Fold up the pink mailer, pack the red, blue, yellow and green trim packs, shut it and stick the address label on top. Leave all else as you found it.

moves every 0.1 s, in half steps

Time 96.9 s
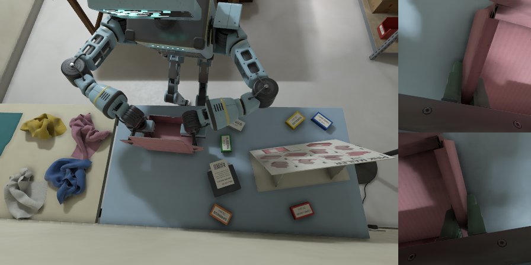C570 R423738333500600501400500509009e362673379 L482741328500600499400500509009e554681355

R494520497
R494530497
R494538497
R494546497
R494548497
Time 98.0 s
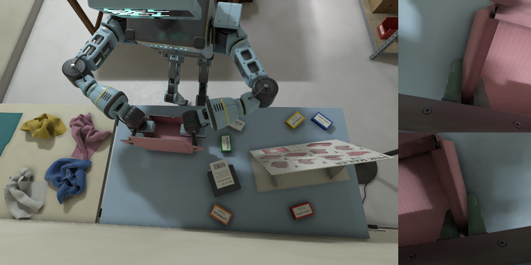C570 R423741333500600499400500509009e362675379 L482741328500600499400500509009e554681355

R497508497504500501519 L500506497503500497519
R503484494 L497488494
R501472501 L499476501
R501452501e500470503 L500454500
R501428499e502454504 L501428496
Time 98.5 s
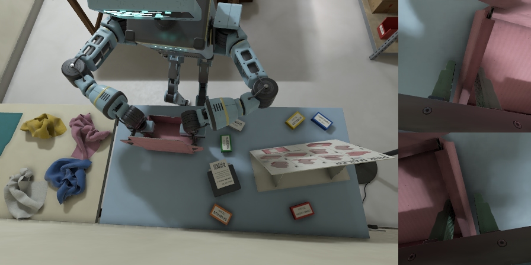C570 R423736333500600501400500509028e362672379 L482737327501600500400501509028e553679354

R503410500 L500406500
R496410510500502500510 L507404504500500500517
R467436532 L547444500500496500500
R437470556500504500513 L590492496500490500531e572494537
R420486565 L610514496501488499500
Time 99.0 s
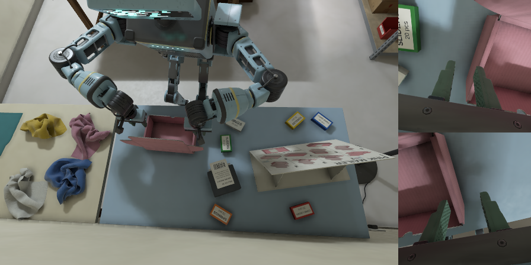C570 R416718340500600501401500511046e354663385 L492720327501600500400501505028e562671359

R416484567500504500508e415492566 L612514497500488500540
R416482567501506501500e422490570 L612514497500490500536
R419482567503506500508e431492572 L606514497501490499500
R419482567503504500500 L565510497
R416484567501504501508 L521504501
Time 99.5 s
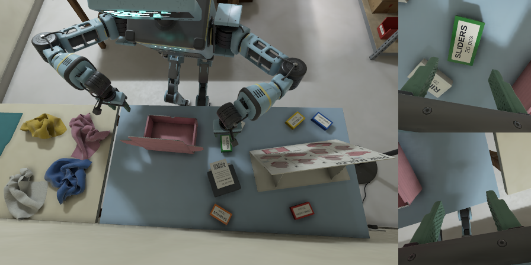C570 R394712358500600501401500515062e332661404 L519724326500600500400500496074e580674372

R415486568501506501500
R423486565 L499500499500498500500
R455492540500502500500
R485498513
L500502500
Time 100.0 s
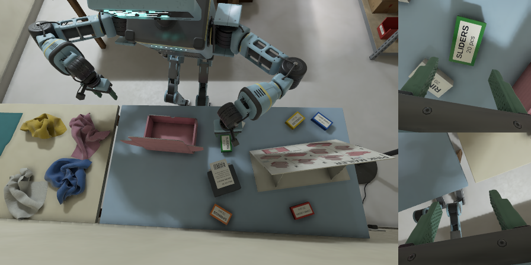C570 R379710371500600500402500518070e322664422 L519723326500600500400500495074e580674372

hold
hold
hold
R499500501
L501500501
R499500501
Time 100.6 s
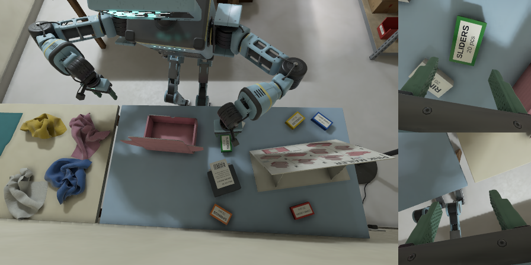C570 R378710371500600501402500518070e322664422 L519723326501600500400501495074e580674372

hold
hold
hold
L501530484
L503562470
L505578474
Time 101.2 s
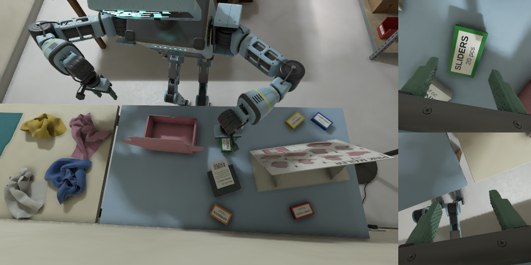C570 R378710371500600500402500518070e322664422 L519732322501600501400501495074e579677371

L502574486
L500554494e497514497
L499532499500500500486
L500514500
L501508501
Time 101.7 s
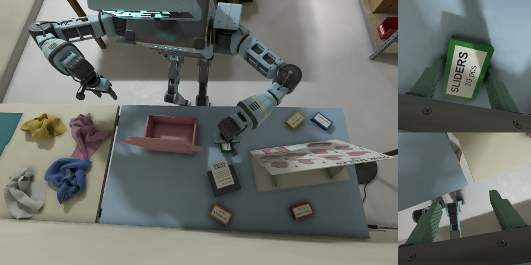C570 R378710371500600500402500518070e322664422 L520743321501600501400501495060e578681370

hold
hold
L500500500499500499484
hold
L500500500500500500500
hold
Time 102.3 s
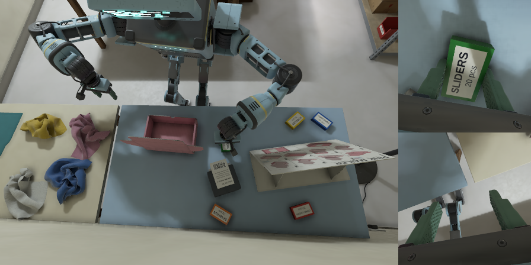C570 R378710371500600501402500518070e322664422 L520743321501600500400501495050e578681370

L500500500500500500491
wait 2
L500454497
L500410497
L494398500
L486412503500502500500e488462492
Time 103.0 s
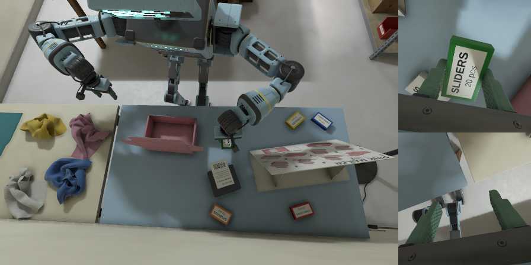C570 R378709371500600501402500518070e322664422 L519725321501600500400501495050e578676370

L463432504
L439454507500504500500
L418478512500506500500
L403490514500506500500
L396496515501508501500e432486456
